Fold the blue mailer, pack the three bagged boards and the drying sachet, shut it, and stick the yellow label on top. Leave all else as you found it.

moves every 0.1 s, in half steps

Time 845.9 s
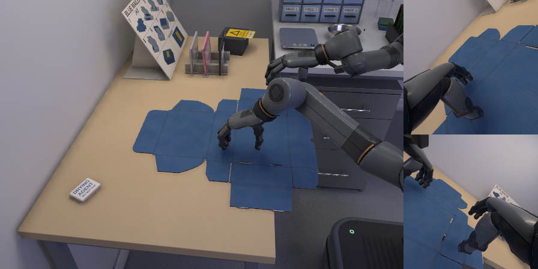C538 R561648495463592508409462518073t517502624i528591625m506591625r483592621e672637534 L524663449501600500594499465073t517498623i528409625m506409625r483409621e606627370

R578504426507504532500e587508464 L509520573502510501500
R576516432507504532500e588500470 L509532543502508501500
R576536442507502532500e587490481 L506532519502504501500
R575558450507502532500e572482495 L502522504
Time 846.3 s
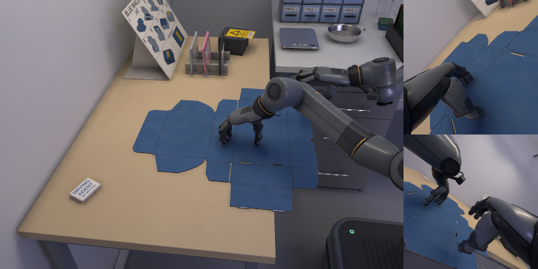C538 R577652481442580514422440518073t517502624i528591625m506591625r483592621e691637528 L525668457499600500592501461073t517498623i528409625m506409624r483409621e604628377

R560576462506500529500e541484505 L503514500
R533586474504498525500e507494507
R491576491503498517500e476508503
R459556502503498510500 Lt500500501
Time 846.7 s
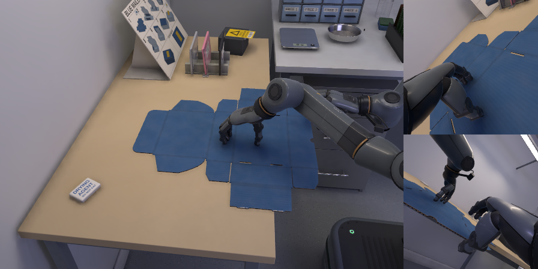C538 R580667477429568516433427516073t517502624i528591625m506591625r483592621e694636529 L525668457499600500592501461073t517498623i528409625m506409624r483409621e605628377

R447530506
R451508507 Lm500499501
R472500505
R492500501 Lm500498501
